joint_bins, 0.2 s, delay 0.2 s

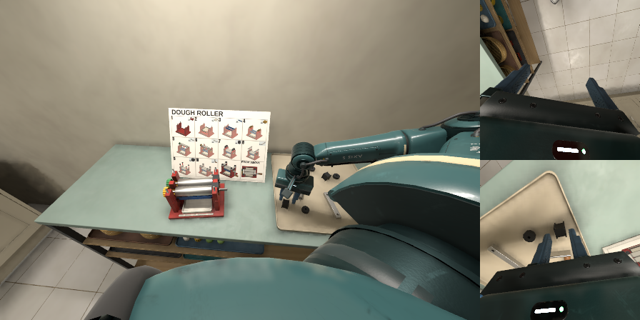R joints 64 87 -93 127 -110 67 -87, 293 -363 58, 0 0 -100, 77 64 0, 34. L joints 97 102 -84 129 -83 101 -123, 275 419 253, 0 0 -100, -50 87 0, 110. Torso joints 450. Base. Head -31 43. Camera 100 -43 563, 62 -38 -69, -52 -86 0

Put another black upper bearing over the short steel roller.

123 123 125 123 123 122 133 80 128 128 128 128 128 128 128 255 128 128 128 128 128 128
